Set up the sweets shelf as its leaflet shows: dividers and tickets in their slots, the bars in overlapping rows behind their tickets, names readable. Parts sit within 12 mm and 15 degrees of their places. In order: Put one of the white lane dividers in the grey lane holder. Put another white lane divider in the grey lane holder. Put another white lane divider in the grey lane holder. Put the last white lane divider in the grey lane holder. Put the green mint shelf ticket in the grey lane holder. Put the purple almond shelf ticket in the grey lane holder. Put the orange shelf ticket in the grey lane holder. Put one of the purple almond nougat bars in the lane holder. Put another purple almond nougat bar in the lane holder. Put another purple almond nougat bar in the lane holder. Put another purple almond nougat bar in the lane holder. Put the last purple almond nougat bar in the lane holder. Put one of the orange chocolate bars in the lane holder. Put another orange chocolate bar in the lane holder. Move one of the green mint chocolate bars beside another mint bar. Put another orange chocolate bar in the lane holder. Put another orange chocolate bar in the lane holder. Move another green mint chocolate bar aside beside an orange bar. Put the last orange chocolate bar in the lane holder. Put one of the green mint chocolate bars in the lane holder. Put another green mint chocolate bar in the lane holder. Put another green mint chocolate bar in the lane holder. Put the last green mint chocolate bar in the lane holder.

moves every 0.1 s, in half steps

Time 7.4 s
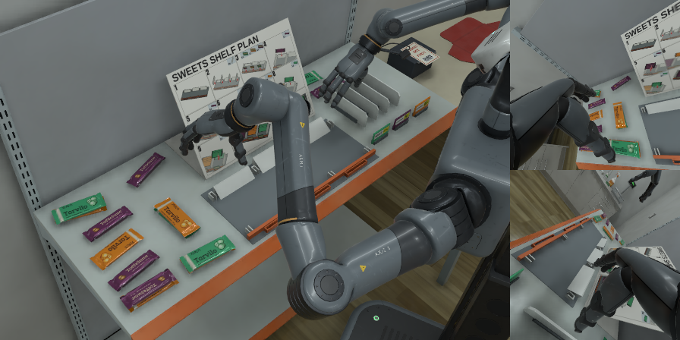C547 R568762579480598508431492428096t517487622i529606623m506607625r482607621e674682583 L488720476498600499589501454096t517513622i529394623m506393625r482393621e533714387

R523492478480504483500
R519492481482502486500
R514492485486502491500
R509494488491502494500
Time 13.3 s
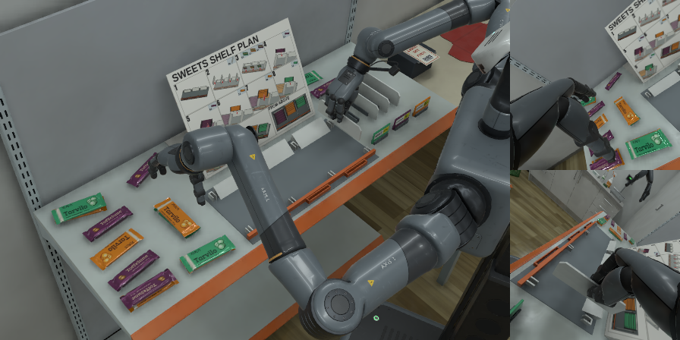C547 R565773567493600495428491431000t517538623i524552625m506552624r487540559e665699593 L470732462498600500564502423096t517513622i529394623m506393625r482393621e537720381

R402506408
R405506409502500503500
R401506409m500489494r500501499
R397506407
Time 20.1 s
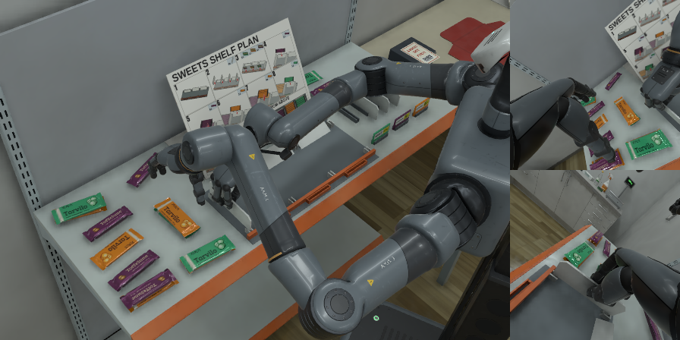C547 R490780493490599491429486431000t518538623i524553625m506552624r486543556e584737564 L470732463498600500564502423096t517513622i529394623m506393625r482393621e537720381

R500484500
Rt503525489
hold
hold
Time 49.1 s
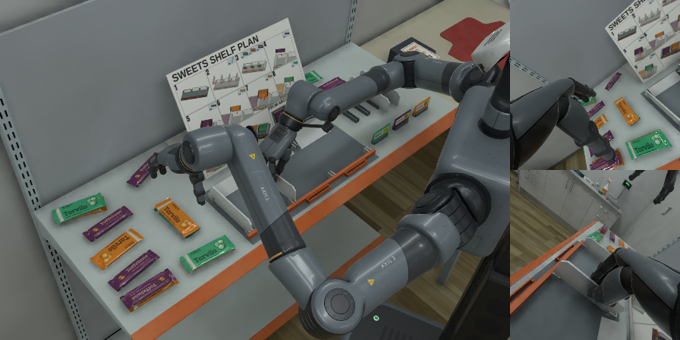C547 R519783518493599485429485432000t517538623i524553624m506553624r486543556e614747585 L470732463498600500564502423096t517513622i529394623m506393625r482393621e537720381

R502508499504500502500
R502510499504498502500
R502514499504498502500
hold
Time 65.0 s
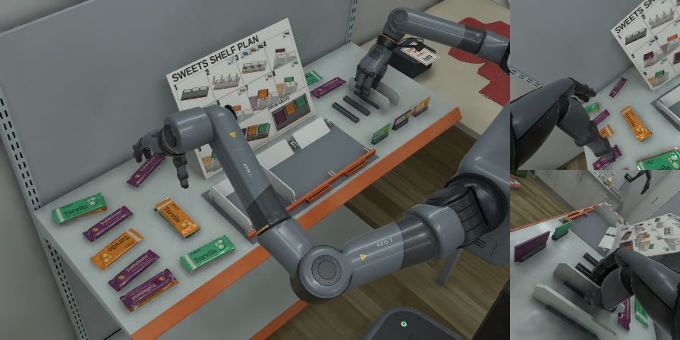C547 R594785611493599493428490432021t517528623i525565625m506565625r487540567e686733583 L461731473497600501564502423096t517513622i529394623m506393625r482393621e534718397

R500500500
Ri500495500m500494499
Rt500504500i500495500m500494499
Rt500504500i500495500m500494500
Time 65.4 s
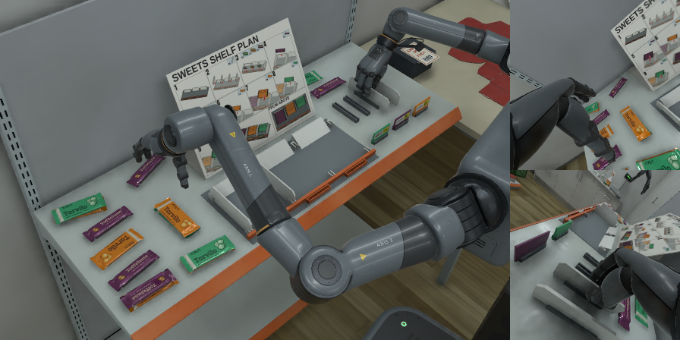C547 R594785611493599493428490432009t517533623i525559625m506558624r487540567e686733583 L461731473497600501564502423096t517513622i529394623m506393625r482393621e534718397

Rt500504500i499495500
Rt500504500i499494500m500495500
Rt500501500i500496500m500499500
Rt501509497i500496498m500496497r500500499
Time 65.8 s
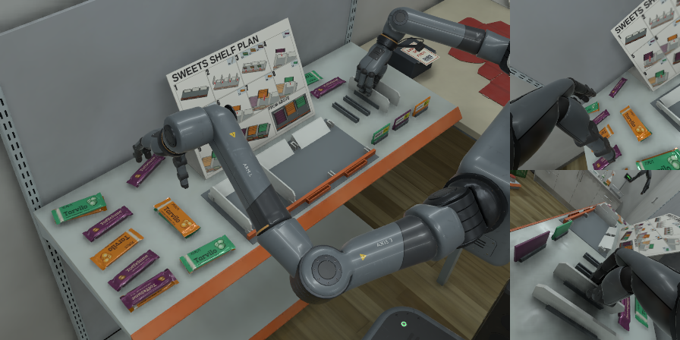C547 R594785611493599493428490432002t517536624i524554625m506554625r487540567e686733583 L461731473497600501564502423096t517513622i529394623m506393625r482393621e534718397

Rt502519493i499492496m500492495r500500497
Rt503525488i499489494m500488493
Rt503523490m500489494r500500497
R500486500t503523490i499488495m500488494r500500497
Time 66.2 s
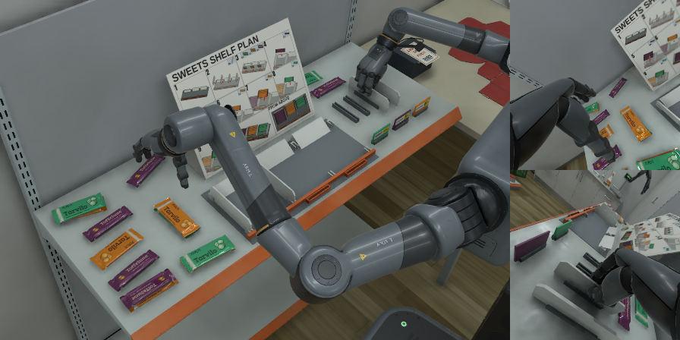C547 R594785611493599493428490432000t517539623i524554624m506553624r487540564e686733583 L461731473497600501564502423096t517513622i529394623m506393625r482393621e534718397

R500462500r500500497
R493446481r500500497
R481446449e514472502
R464460419r500501497
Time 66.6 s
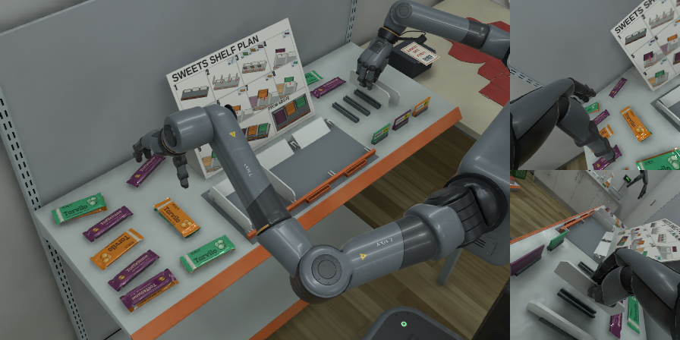C547 R593777608493599493428490432000t517539623i524554624m506553624r487540560e687729584 L461731473497600500564502423096t517513622i529394623m506393625r482393621e534718397

R444478401
R430494390501500502500
R422504389r500501498
R420510392501500502500
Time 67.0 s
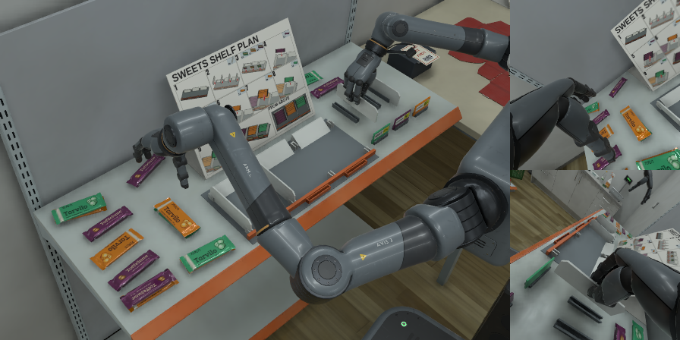C547 R578773584493600494428491432000t517539623i524554624m506553624r487542557e683731584 L461731473497600500564502423096t517513622i529394623m506393625r482393621e534718397

R419510395504500503500e439524503
R419510395e431522501
R417510396
R422512401501500502500
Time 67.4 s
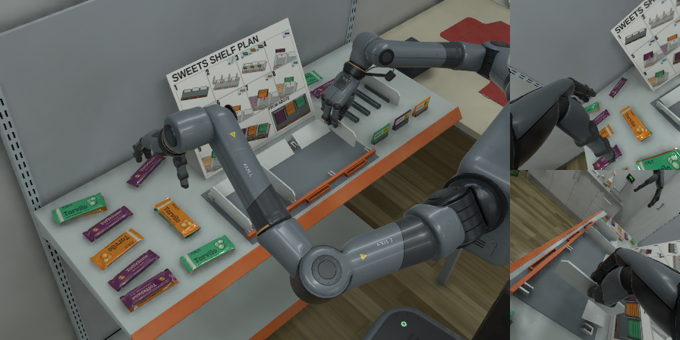C547 R560775561493600495428491431000t517539623i524554624m506553624r486542556e667737584 L461731473497600500564502423096t517513622i529394623m506393625r482393621e534718397

R431510407504502503500
R445508420
R461504439
R476504465
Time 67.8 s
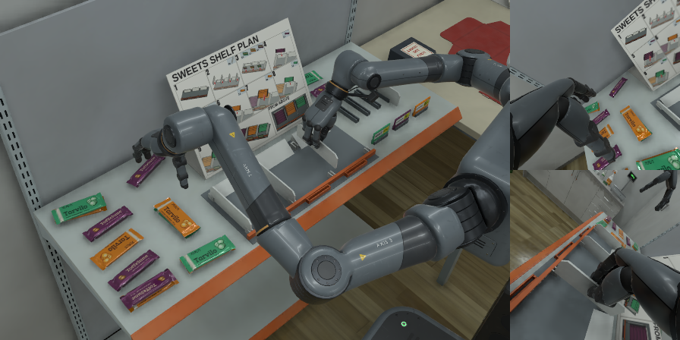C547 R548777545492600497427492432000t517539623i524554624m506553624r486542556e653741581 L461731473497600500564502423096t517513622i529394623m506393625r482393621e534718397

R491502487
hold
hold
hold
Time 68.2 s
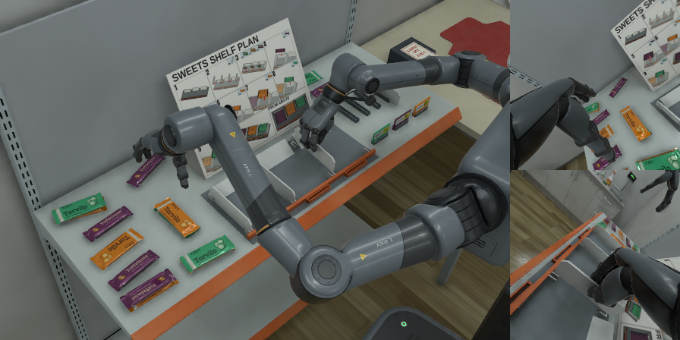C547 R546777542492600497427492432000t517539623i524554624m506553624r486542556e652742581 L461731473497600501564502423096t517513622i529394623m506393625r482393621e534718397

R500502500500496504500
R502506499497492508500
R503510501496492509500
R503508501
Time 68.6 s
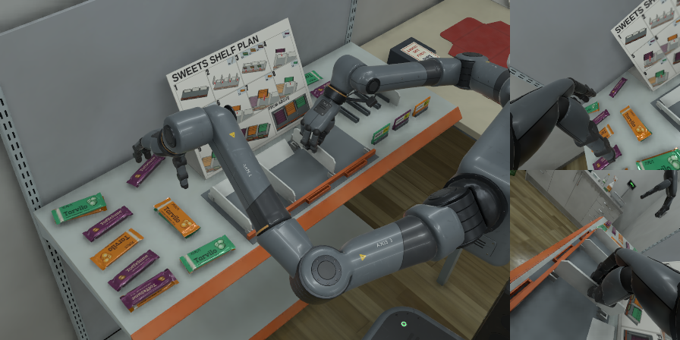C547 R546778542487599495431487429000t517539623i524554624m506553624r486542556e653743580 L461731473497600501564502423096t517513622i529394623m506393625r482393621e534718397

R502510499
R499510498
R501510497
R503506496
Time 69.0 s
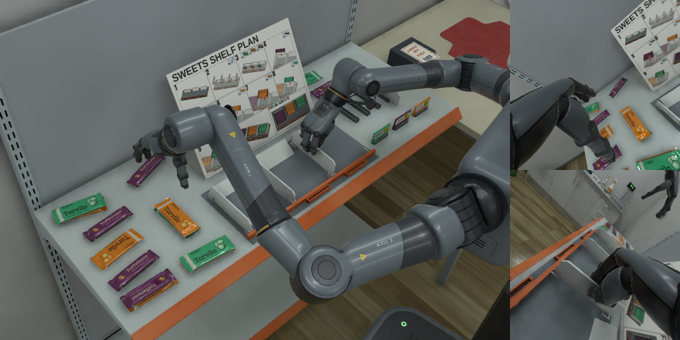C547 R546780541487599494431487429000t517539623i524554624m506553624r486542556e654744580 L461731473497600501564502423096t517513622i529394623m506393625r482393621e534718397

R503504496
R500506500
R498508501499500498500
R498510501496500497500
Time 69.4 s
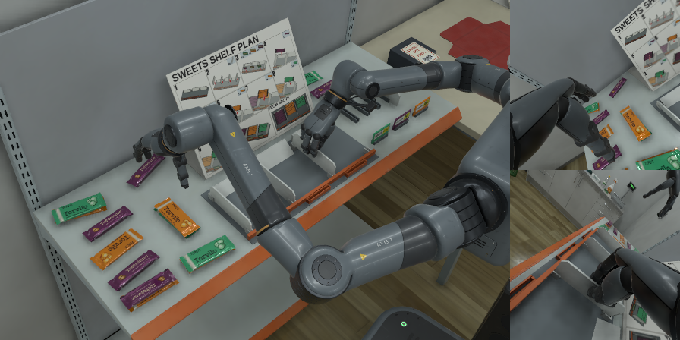C547 R547782541487599494431487429000t517539623i524554624m506553624r486542556e654745580 L461731473497600501564502423096t517513622i529394623m506393625r482393621e534718397

R498510501496500497500
R499512503496500497500
R499510503496500497500
R498506501
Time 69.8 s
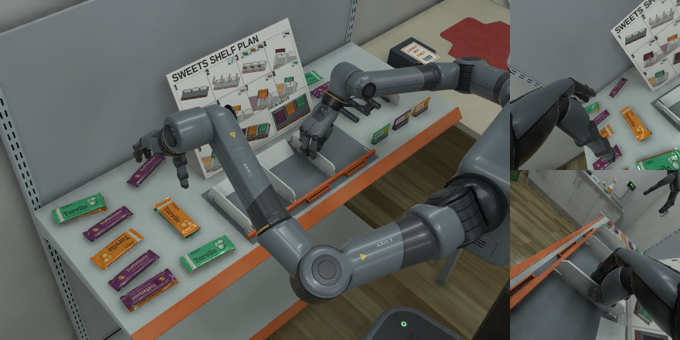C547 R546785542489599491431486429000t517539623i524554624m506553624r486542556e653746579 L461731473497600501564502423096t517513622i529394623m506393625r482393621e534718397

R500502500
hold
hold
Rt503518493i499490496m500491495
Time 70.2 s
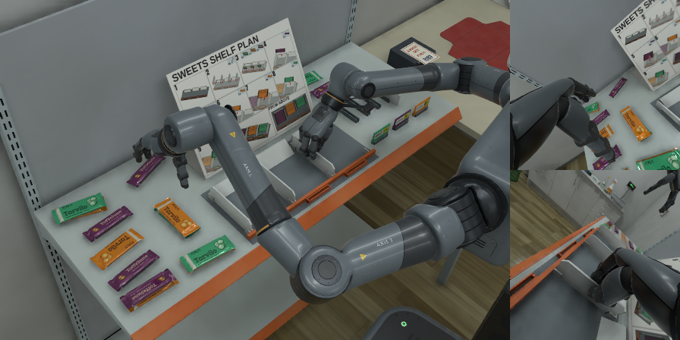C547 R546785542489599491431486429000t517539623i524554624m506553624r486542556e653746579 L461731473497600501564502423096t517513622i529394623m506393625r482393621e534718397

R500498500t501506498i500497499m500497499
Rt500499500i500501500m500501500
Rt500499500i500501500m500501500
Rt500499500i500502500m500502500
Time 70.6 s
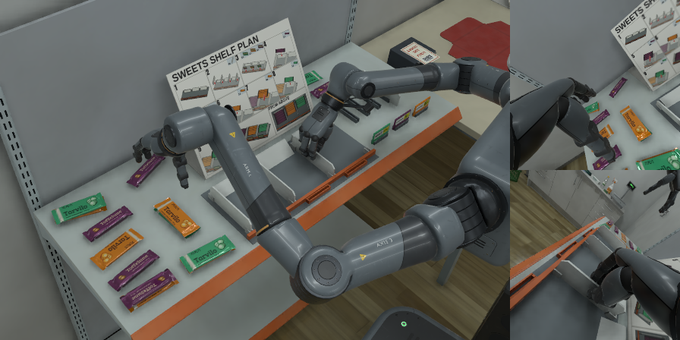C547 R546785542490599491431486429002t517536623i524555625m506554625r486542556e653746579 L461731473497600501564502423096t517513622i529394623m506393625r482393621e534718397

Rt500498500i500502500m500502500
Rt500494500i501507500m500507500r500499502
Rt500491500i501509500m500510500r500499505
Rt500494500r500498506
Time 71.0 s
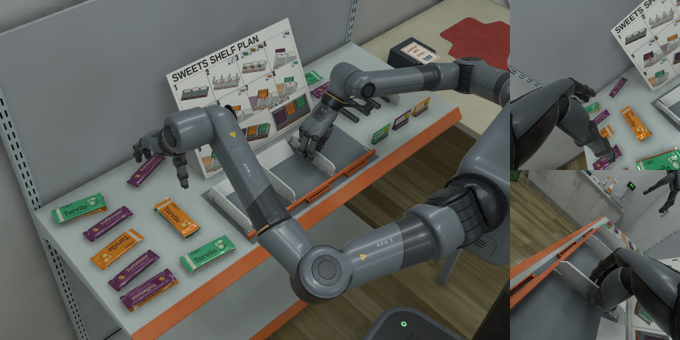C547 R546785542489599491431486429017t517530623i525563625m506563625r487541560e653746579 L461731473497600501564502423096t517513622i529394623m506393625r482393621e534718397

Rr500499506
Rr500499505
Rr500500504
hold
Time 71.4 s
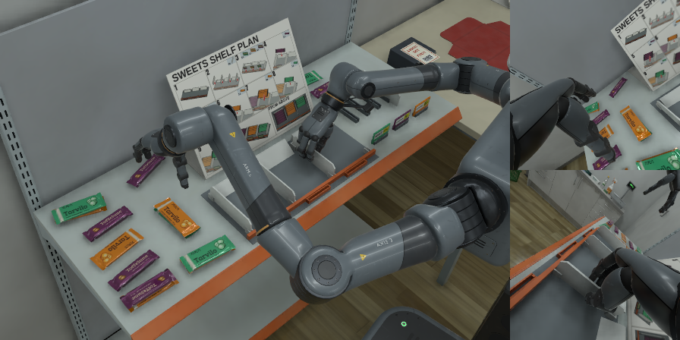C547 R546785542489599491431486429021t517528623i525565625m506565625r487540565e653746579 L461731473497600501564502423096t517513622i529394623m506393625r482393621e534718397

hold
R500484500
R500468500
R502464499
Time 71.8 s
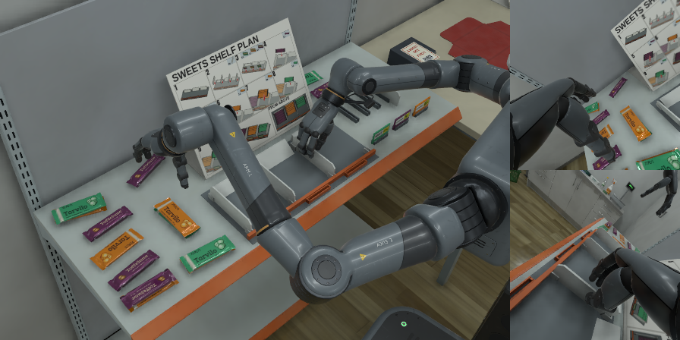C547 R546780542489599491431486429021t517528623i525566625m506565625r487540566e653744580 L461731473497600501564502423096t517513622i529394623m506393625r482393621e534718397

R503470496
R502482499
hold
hold
hold
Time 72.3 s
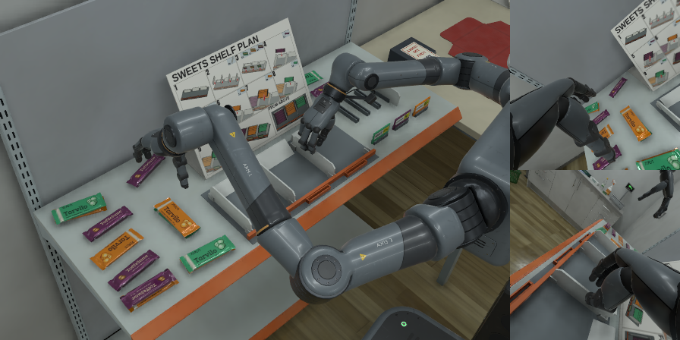C547 R547777541489599491431486429021t517528623i525566625m506565625r487540566e653743580 L461731473497600501564502423096t517513622i529394623m506393625r482393621e534718397

R500498500 L500496500
R499488498e498482501 L500488500e500482500
R500474500e498468501 L500474500e501468497
R500460500e498458501 L502460499e500460500
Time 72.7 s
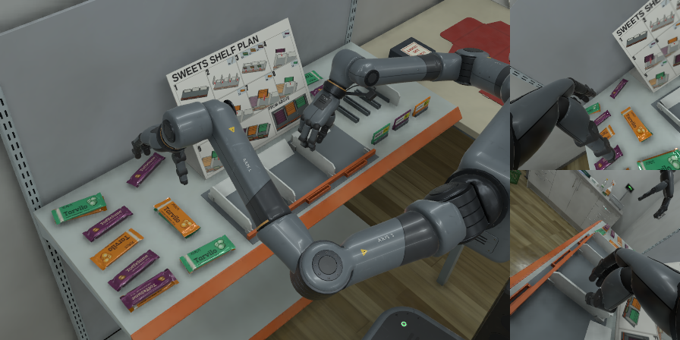C547 R546773541490599491431486429021t517528623i525566625m506565625r487540566e653739581 L461727473498600500564502423096t517513622i529394623m506393625r482393621e534715397

R502452499e498456501 L502450499e499458503
R502446499e498454501 L502444499e497454504
R500452500e498456501 L500452500e499456503
R500458500e498458501 L500458500e500458500
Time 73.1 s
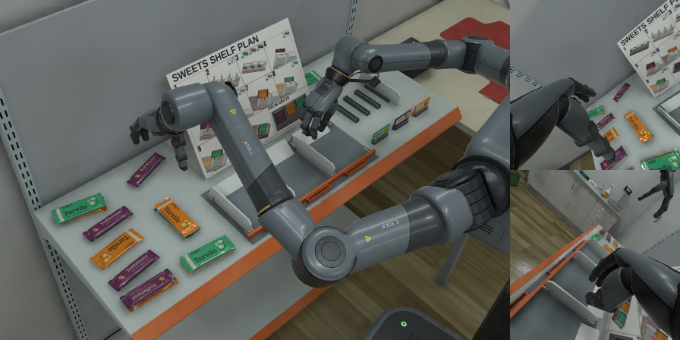C547 R547762541489599491431486429021t517528623i525566625m506565625r487540566e652730581 L461716473497600501564502423096t517513622i529394623m506393625r482393621e534705397

R501464502e500462500 L500464500e500460500
R500462500e500462500 L500462500e500462500
R500464500e499462498 L500464500e500462500
R500458500e499458498 L500458500e500458500
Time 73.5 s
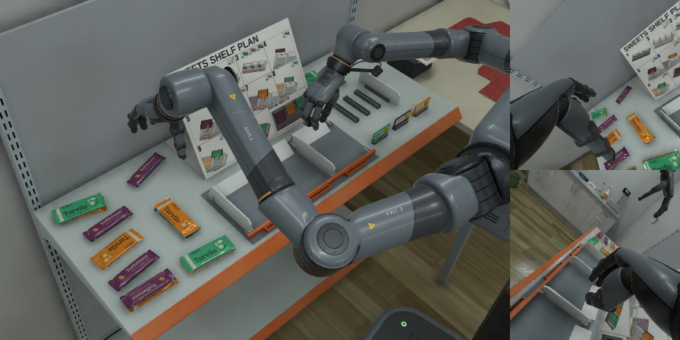C547 R546755541489599491431486429021t517528623i525566625m506565625r487540566e652721581 L461709473497600501564502423096t517513622i529394623m506393625r482393621e534697397

R500456500e500456500 L502456499e500456500
R502456499e500456500 L502456499e500456500
R502458499e500458500 L500458500e500456500
R500460500e500460500 L500460500e500458500
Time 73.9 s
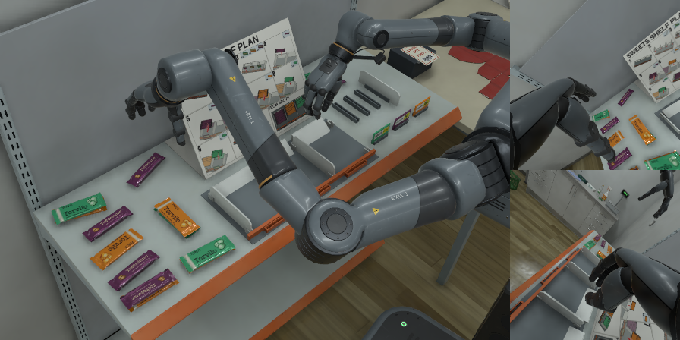C547 R547745541489599491431486429021t517528623i525566625m506565625r487540566e652712581 L461698473497600501564502423096t517513622i529394623m506393625r482393621e534687397

R500470500e499464498 L500470500e501464497
R500484500e501478497 L500484500e500476496
Re502492499
hold
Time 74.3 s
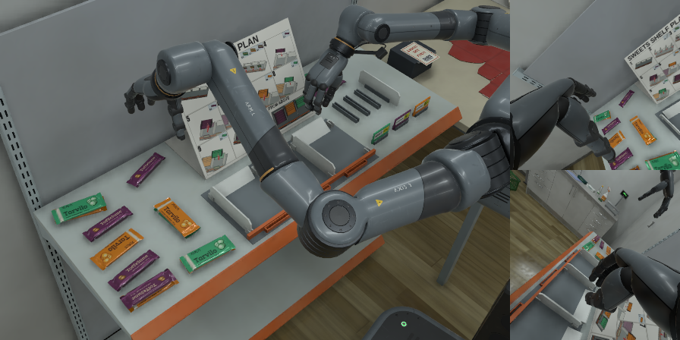C547 R547742541490599491431486429021t517528623i525566625m506565625r487540566e653707580 L461696473497600501564502423096t517513622i529394623m506393625r482393621e534682397

hold
hold
hold
R515508522
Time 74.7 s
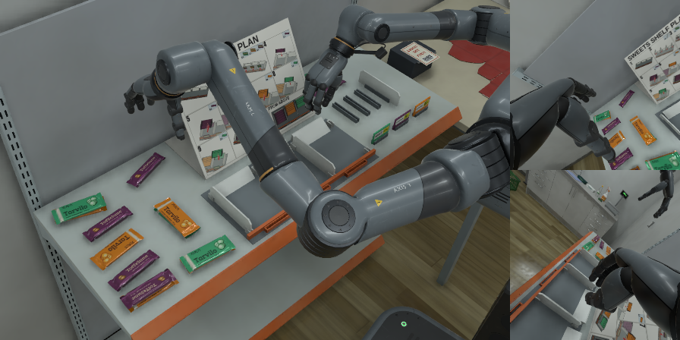C547 R547742542489599491431486429021t517528623i525566625m506565625r487540566e653707581 L461696473497600501564502423096t517513622i529394623m506393625r482393621e534682397

R532518547
R546528571499502498500
R556534586
R566536592
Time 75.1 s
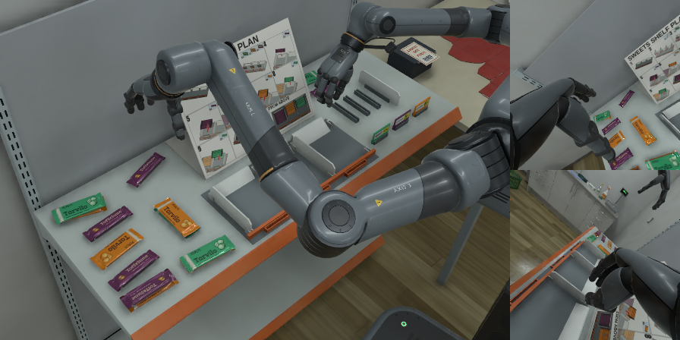C547 R557748558490599491430486430021t517528623i525566625m506565625r487540566e664707582 L461695473497600501564502423096t517513622i529394623m506393625r482393621e534682397

R572536591501500497500
R572538591
R569540593501502497500
R566540597e545484500
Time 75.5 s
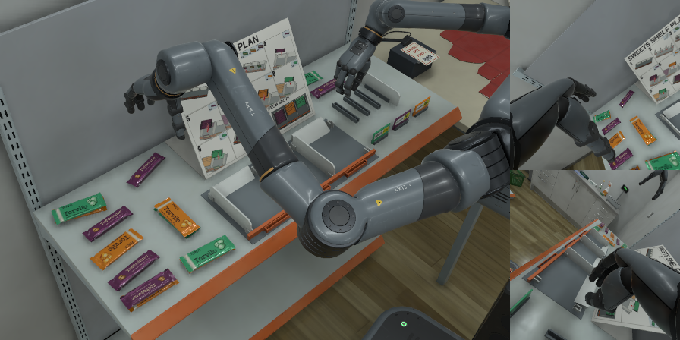C547 R573757578491599491429487430021t517528623i525566625m506565625r487540566e678705582 L461695473497600501564502423096t517513622i529394623m506393625r482393621e534682397

R566538597501502497500e531488500
R563538596e523496497
R564540593e518500496
R568544596501502497500e512502496
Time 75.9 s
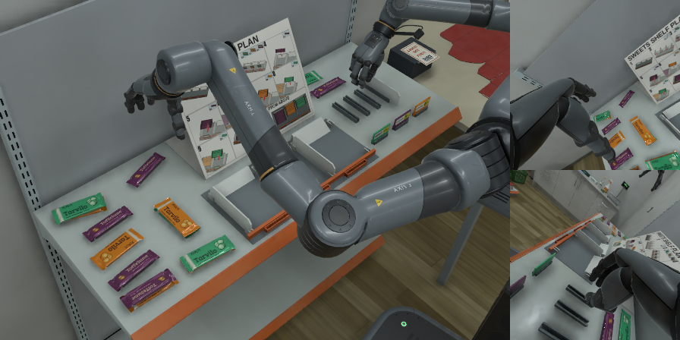C547 R587765599491599492429488431021t517528623i525566625m506565625r487540566e684704582 L461695473497600501564502423096t517513622i529394623m506393625r482393621e534682397

R571548594e504506498
R563544582
R553534567501502497500
R541524551
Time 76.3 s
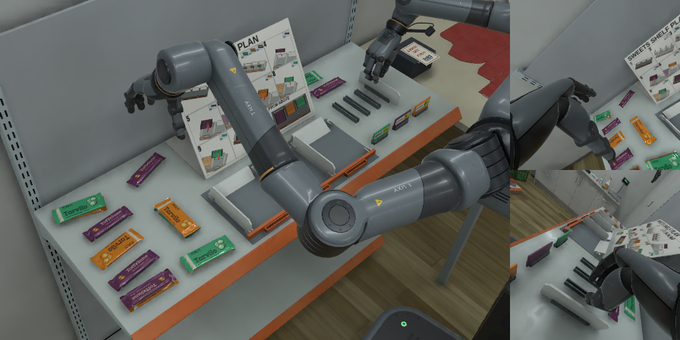C547 R600774616493599492427489432021t517528623i525566625m506565625r487540566e684705581 L461695473497600501564502423096t517513622i529394623m506393625r482393621e534682397

R529514535
R513506518
hold
hold
